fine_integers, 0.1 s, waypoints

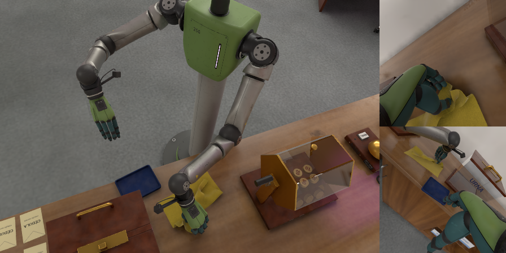R 570 -130 170, 1 0 -100, 39 92 0, 96, tips 15 -12 123, 21 106 124, 4 106 125, -13 107 122, -28 104 102. L 656 338 17, -2 -4 -100, -24 -97 4, 27, tips 15 -25 125, 21 -68 125, 4 -68 125, -13 -68 122, -27 -70 109. Camera 928 447 1094, -49 -29 -82, -59 81 6
56951,-13028,16966,6292,30709,11,9600,1496,-1204,12306,2110,10565,12424,397,10633,12532,-1253,10669,12162,-2813,10437,10222,65556,33848,1689,30775,-3832,-257,2718,1477,-2544,12464,2073,-6750,12522,393,-6773,12528,-1277,-6848,12198,-2746,-7033,10925

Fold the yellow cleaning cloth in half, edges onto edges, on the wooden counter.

56930,-13008,17049,6293,30710,12,9600,1492,-1200,12307,2112,10562,12425,393,10631,12533,-1256,10666,12164,-2815,10434,10224,65438,33833,1263,30788,-3831,-408,2733,1512,-2558,12482,2182,-6841,12613,395,-6798,12538,-1279,-6841,12201,-2748,-7015,10924
